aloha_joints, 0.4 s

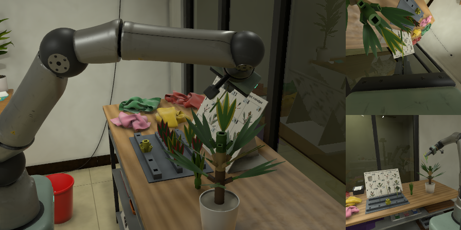R joints 41 34 26 65 40 88 -54, 625 -92 423, 24 78 -58, -61 58 53, 2. Torso joints 505. Base. Camera 230 -918 703, 26 89 -37, 96 -29 -2
[0.722, 0.590, 0.453, 1.130, 0.705, 1.527, -0.948, 0.01, 0.505, 0.000, 0.000, 0.000]

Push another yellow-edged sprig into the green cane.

[0.742, 0.871, 0.477, 0.811, 0.729, 1.682, -1.031, 0.00, 0.505, 0.000, 0.000, 0.000]
